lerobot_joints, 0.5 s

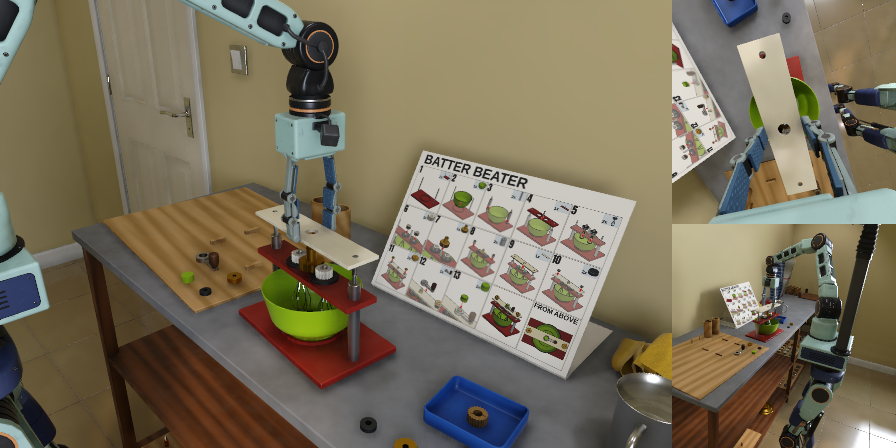R joints 63 35 42 92 -25 63 -99, 466 -286 217, 0 1 -100, -100 10 0, 59. Torso joints 436. Base. Camera -59 -905 559, 63 67 -39, 73 -68 0
{"j1.pos": 62.9, "j2.pos": 35.4, "j3.pos": 42.1, "j4.pos": 91.9, "j5.pos": -25.4, "j6.pos": 63.0, "j7.pos": -98.7, "grip.pos": 43, "t1.pos": 436.0, "forward.pos": 0.0, "left.pos": 0.0, "turn_left.pos": 0.0}

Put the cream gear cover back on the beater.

{"j1.pos": 62.8, "j2.pos": 35.8, "j3.pos": 41.7, "j4.pos": 92.8, "j5.pos": -25.8, "j6.pos": 61.7, "j7.pos": -98.3, "grip.pos": 36, "t1.pos": 436.1, "forward.pos": -0.1, "left.pos": -0.2, "turn_left.pos": 0.0}
